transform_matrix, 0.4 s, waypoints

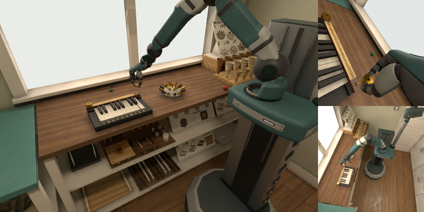R 368 -536 112, 1 0 -100, 47 -88 0, 11, tips 15 28 124, 15 65 125, 7 45 63. Base. Camera 739 357 574, -42 -73 -54, -87 50 0
matrix: 0.884 0.468 0.006 0.368 0.468 -0.884 0.000 -0.536 0.005 0.003 -1.000 0.112; gripper: 0.011; thumb: 0.015 0.028 0.124; index: 0.015 0.065 0.125; middle: 0.007 0.045 0.063
base: 0.000 0.000 0.000

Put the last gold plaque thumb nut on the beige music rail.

matrix: 0.883 0.469 0.010 0.367 0.469 -0.883 0.001 -0.536 0.009 0.003 -1.000 0.112; gripper: 0.000; thumb: 0.015 0.037 0.123; index: 0.017 0.056 0.123
base: 0.024 0.000 0.000
